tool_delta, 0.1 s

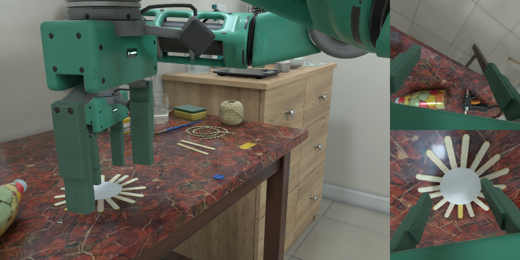R -161 249 617, 0 100 0, -27 0 -96, 78. L -77 134 329, 0 100 0, -32 0 -95, 104. Camera 289, 0 27 96, 100 1 0

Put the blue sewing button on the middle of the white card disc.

R523485495500500500463 L500500500
